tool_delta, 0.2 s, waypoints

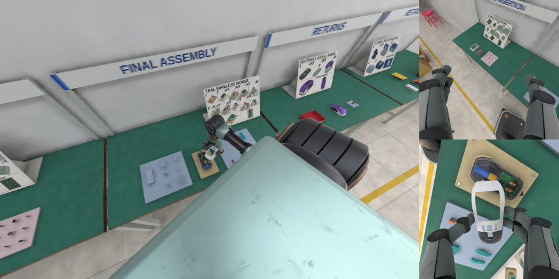R 24 719 411, 0 100 -1, -79 0 61, 46, tips 0 -32 145, 12 32 147, -12 31 146. L -450 114 -134, -70 68 22, 41 14 90, 126, tips 0 75 145, 12 -74 147, -12 -74 147. Base. Head -42 56. Camera 814, 0 83 56, 100 0 0

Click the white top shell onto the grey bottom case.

R534511500501500428486t500513497i500489498m500490498 L500500500 B500500500
